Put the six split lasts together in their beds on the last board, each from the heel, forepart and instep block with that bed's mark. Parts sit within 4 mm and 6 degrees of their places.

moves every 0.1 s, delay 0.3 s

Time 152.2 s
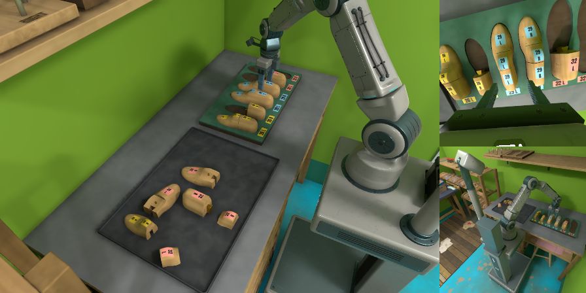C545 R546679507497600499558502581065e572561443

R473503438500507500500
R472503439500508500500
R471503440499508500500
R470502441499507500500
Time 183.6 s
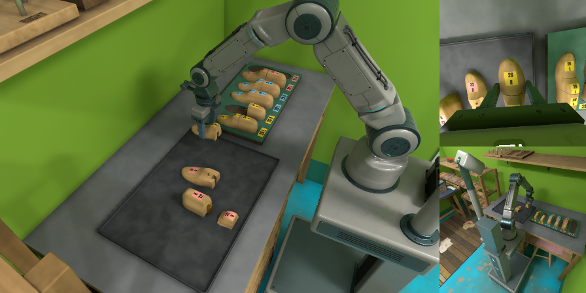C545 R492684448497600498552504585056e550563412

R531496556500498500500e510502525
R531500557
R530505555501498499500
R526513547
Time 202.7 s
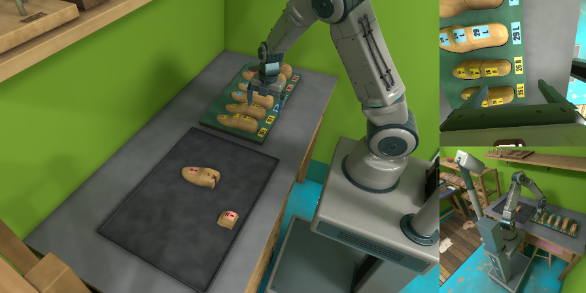C545 R542684474498600503588503452109e564555418

R479505438
R478505439500501500500
R479505439
R479505438
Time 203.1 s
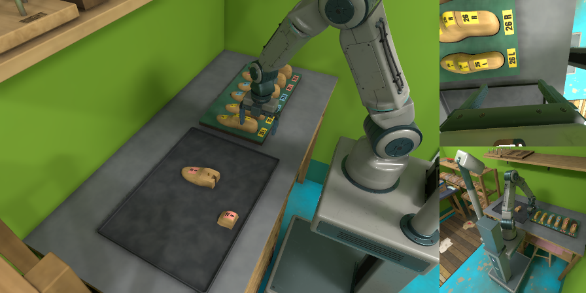C545 R533686448498600503588503452109e565551404

R479505438499500501500
R479505439
R479504439
R479503438
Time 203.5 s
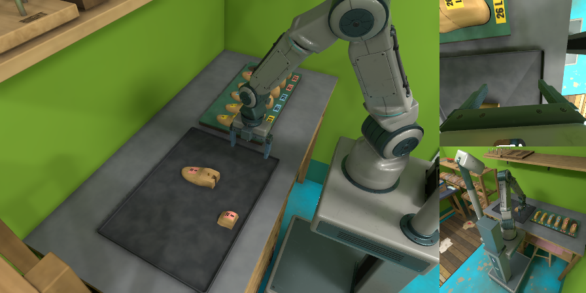C545 R524688422498600503587503451109e565552390

R479503438
R481505441500501500500
R484507451
R488507463
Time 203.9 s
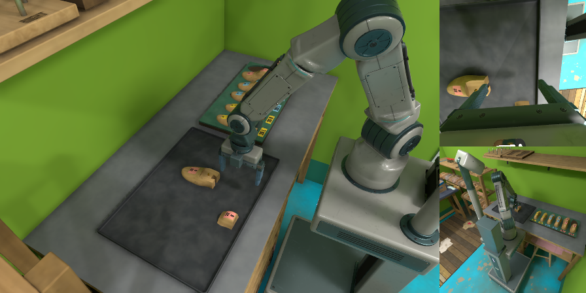C545 R515690396498600502587503451109e564554376

R492507476
R495507486
R497507493
R499505497
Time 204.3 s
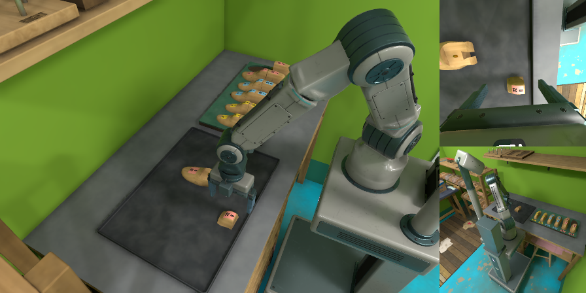C545 R508692375498600503587503450109e563559364

R500503499
R500501500
hold
hold
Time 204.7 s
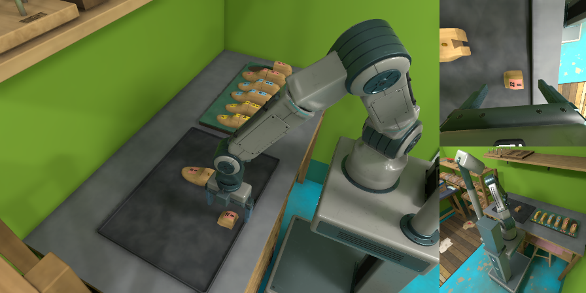C545 R507695371498600503587503450109e562561362

R499504498499500500460
R499510497499499500460
R499514497500499500460
R499514499500500500480
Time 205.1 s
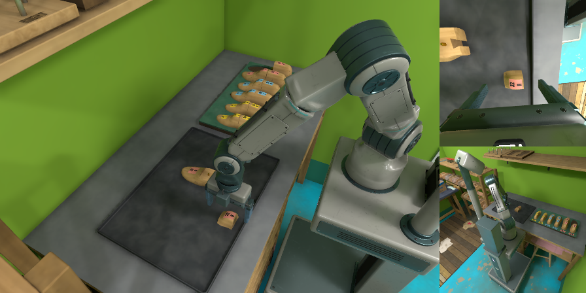C545 R506695371498600502587503450109e562561362

R500511500
R500508501
R500505500
R500504500
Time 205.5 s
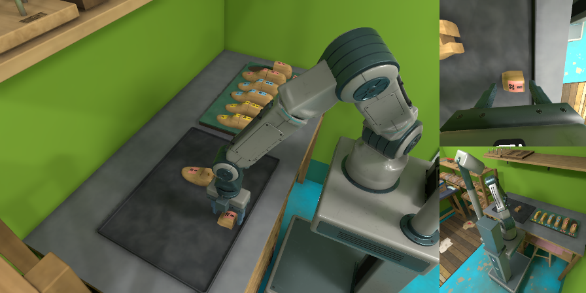C545 R506701370498600502587503451069e558564361

R500502500
hold
hold
hold
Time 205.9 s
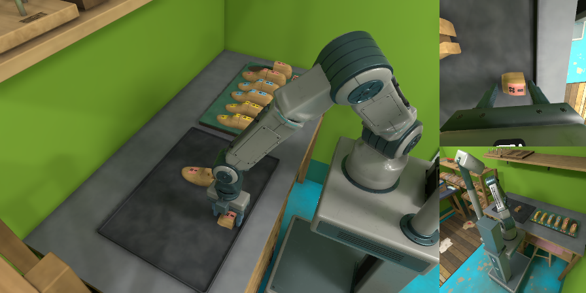C545 R506703370498600502587503451059e556566361

hold
R500500500500500500485
hold
hold
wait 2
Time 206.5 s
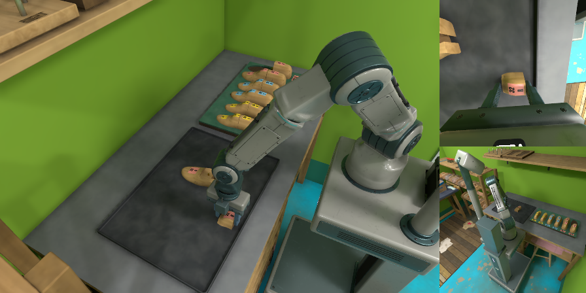C545 R506703370498600502587503451047e556566361

hold
R500493503
R498486507
R492480520
R486479535
R481480548
R480483554e490499523
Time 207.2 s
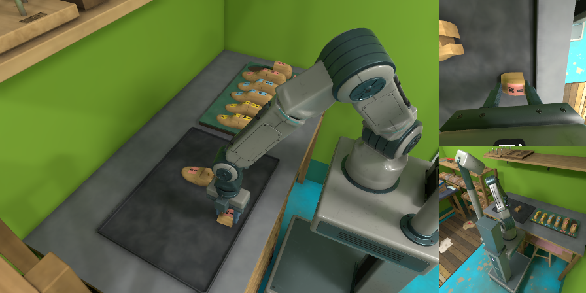C545 R506700371498600502587503451047e558564362

R481486551
R484488542
R489492532
R492496523
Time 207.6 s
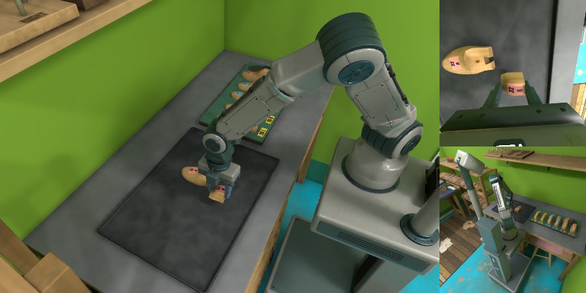C545 R499692389498600502587503451047e556562371

R494500515
R495502510
R497504506
R498504503
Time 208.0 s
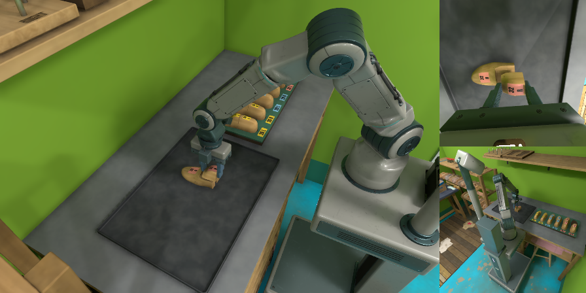C545 R494689404498600501587503451047e552563378

R500504500
R500503500
hold
hold
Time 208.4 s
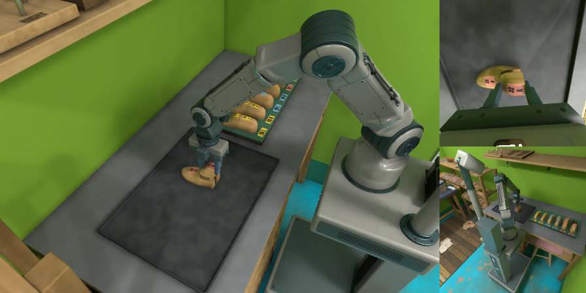C545 R492690407498600502587503451047e550564379

hold
hold
R500501500500499500500
R500503501
R500505501
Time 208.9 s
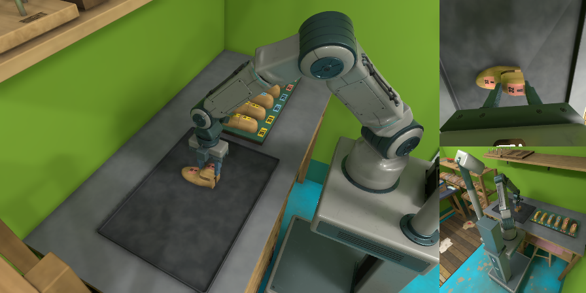C545 R492691407498600502587503451047e550565379

R499506501500500501500
R499505501
R500505501
R500505500
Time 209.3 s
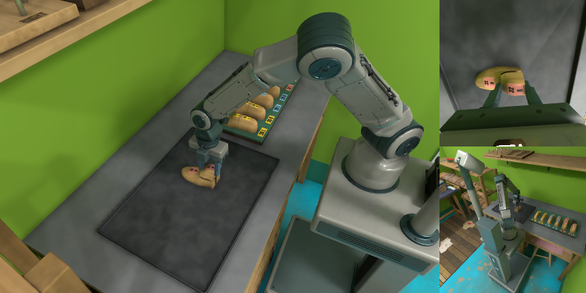C545 R492692407498600502587503452047e549565379

R500505500
R500500500
hold
hold
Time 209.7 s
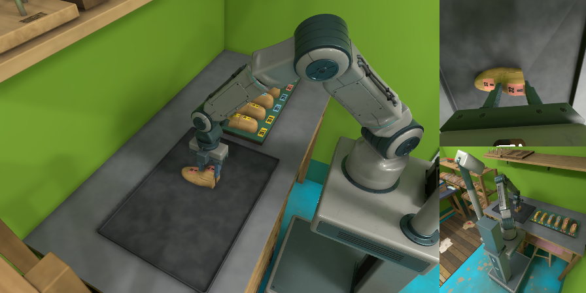C545 R492694407497600502587504452047e548566380

hold
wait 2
R500500500500500500511
hold
hold
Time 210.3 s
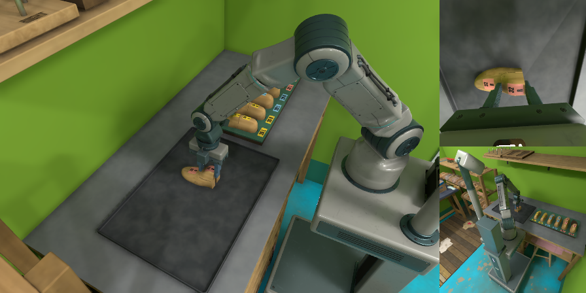C545 R492694407497600502587504452047e548566380

hold
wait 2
R500492500
R500485500
R501482500
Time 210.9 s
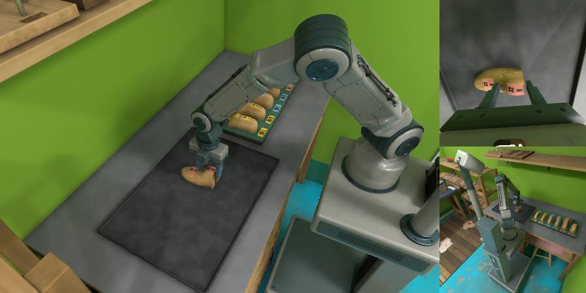C545 R492694407497600502587504452058e548566380

R500485501
R497491502
R492496504
R488501506
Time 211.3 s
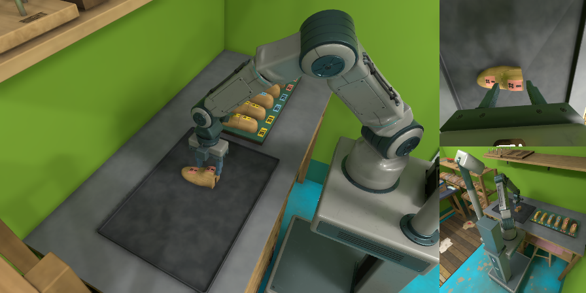C545 R492689407497600502587504452058e551564380

R486503508
R488503506
R492503504
R497505502
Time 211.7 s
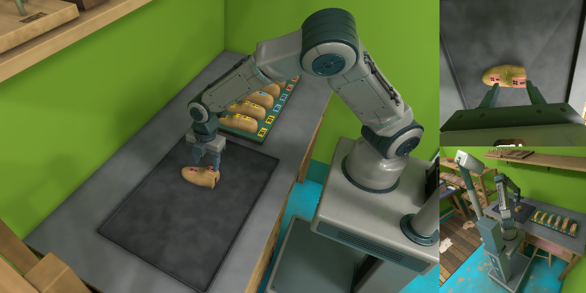C545 R489687409497600502587504452058e550564380

R499507502
R500506501
R500507501
hold
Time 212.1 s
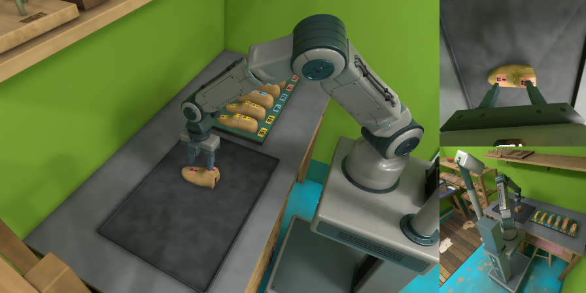C545 R485689410497600502587503452058e547567381

hold
R500500501501499501500
R500494501501496501500
R500490500502489501500
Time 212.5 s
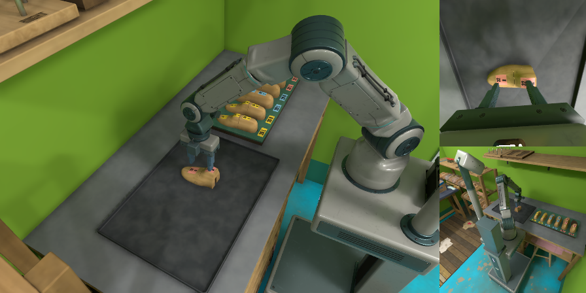C545 R485689410498600501587502451058e546567382

R502489500503483500500
R502493500504477499500
R502497500504473499500
R503499500504471499500
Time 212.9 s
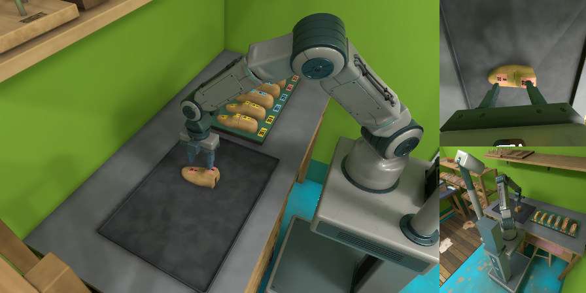C545 R485687411497600502591503458058e548566382

R503499500504471500500
R502499499504472501500
R501498499504472501500
R502498499505472501500
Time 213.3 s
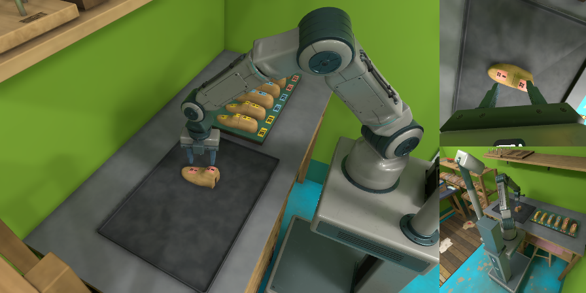C545 R487685411497600507600503494058e550564382

R501498499504471501500
R502499499504471502500
R501499500504472503500
R501498499503472503500
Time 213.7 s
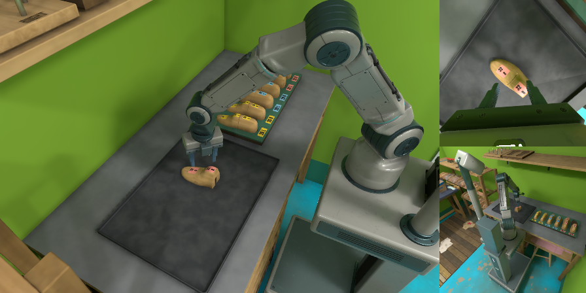C545 R487685411492599511594504535058e553561384

R501498499503473503500
R500500499502478502500
R501502499501483502500
R500504499501489501500
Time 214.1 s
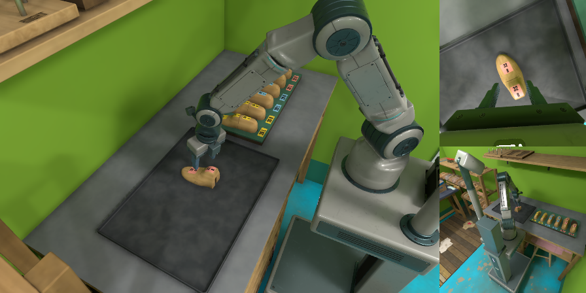C545 R488684410484598511571504570058e556558387

R501505500501493501500
R500505500
R500504500
R500503500
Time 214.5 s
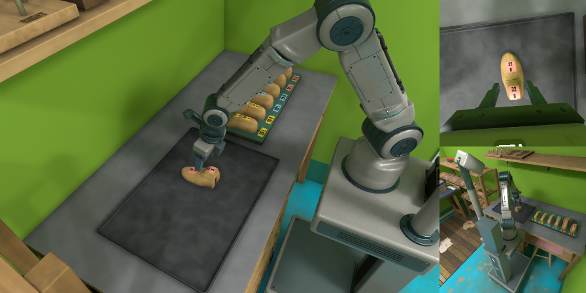C545 R488685410479597509550503586058e558556391

hold
hold
hold
R499506500500499500524
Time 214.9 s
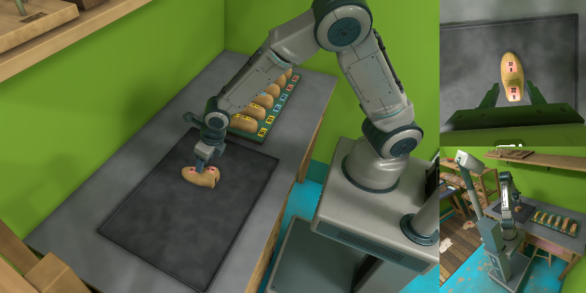C545 R488687410478597509548503588058e557557391

R498513500
R496523502
R494528503
R495527503
R496522503
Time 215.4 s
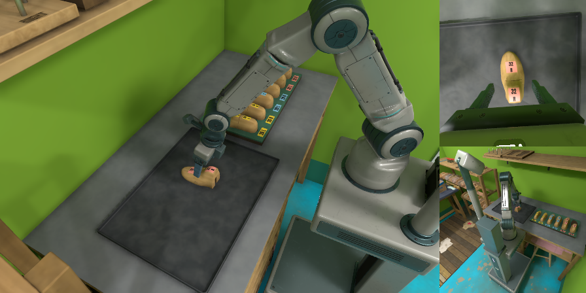C545 R487689410478597508547503588082e555558392

R497515502
R498510501
R499506500
R499504500
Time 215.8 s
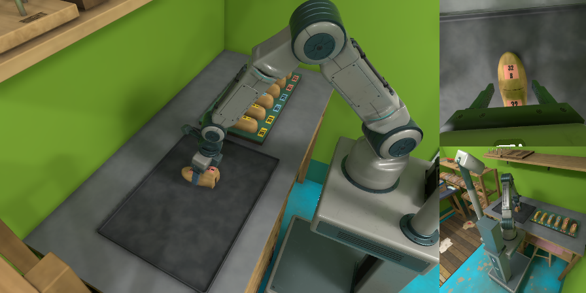C545 R485700411478597508547503588082e548565393

hold
hold
hold
R501500500500500500483
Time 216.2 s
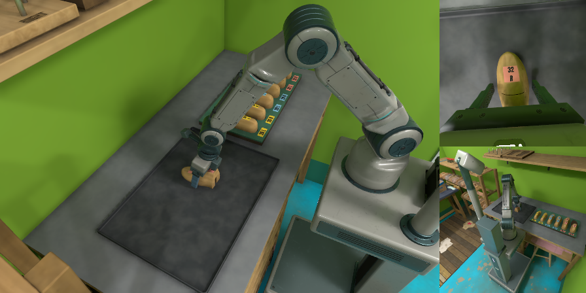C545 R485703411478597508547503588082e545567393

hold
R500500500
hold
R500500500499500500495
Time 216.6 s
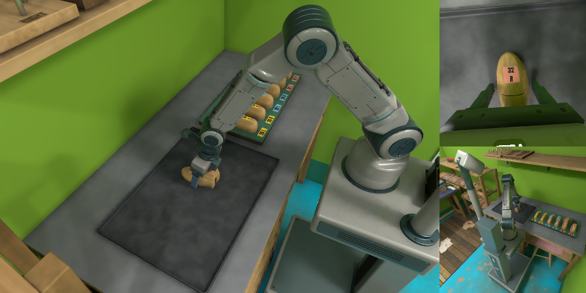C545 R485703411478597508547503588069e545567393

hold
hold
hold
R501491501
R502480504500500500500
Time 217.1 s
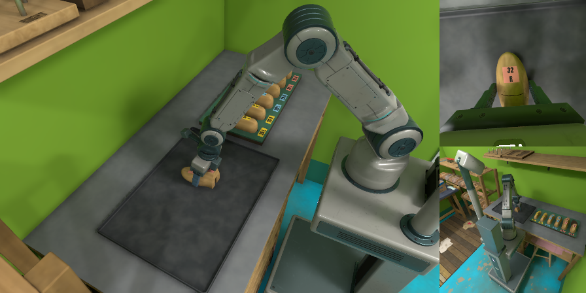C545 R485703411478597508547504588069e545567394

R506466514
R510460526
R516464542
R521474554
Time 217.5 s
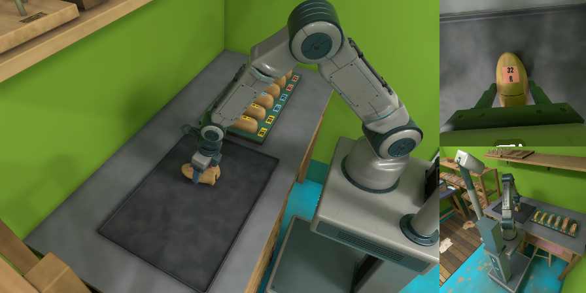C545 R485698413478597508547504588069e548564394

R523485560
R525491562500499500500
R526495563
R526495563
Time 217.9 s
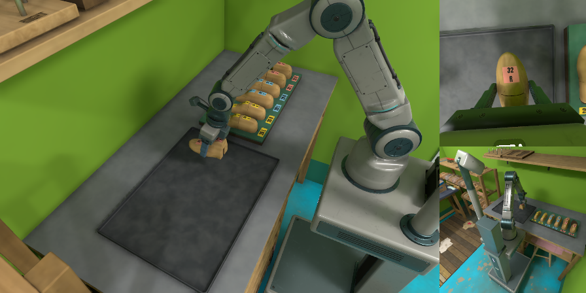C545 R492685431478597508547504588069e558556403

R525496562
R523496561
R523495563
R524494564
